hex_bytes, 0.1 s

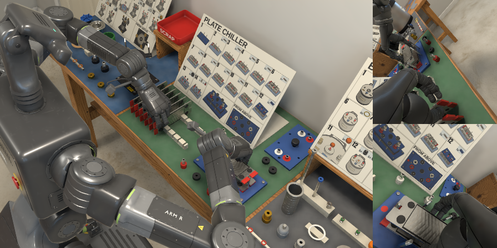R 143 1036 771, 2 100 3, 73 -3 68, 55, tips 15 10 124, 24 80 125, 6 79 125, -10 43 56, -22 42 51. L -97 1039 939, 10 99 9, -65 0 76, 14, tips 15 -32 124, 24 -61 125, 6 -61 125, -9 -40 66, -21 -39 59. Base. Camera 1103, 0 75 67, 100 0 0

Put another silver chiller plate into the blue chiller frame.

8077EE8458008008009518008008008008008008008008008008008008008008008027FC81C800800800DB5800800800800800800800800800800800800800800800800800800
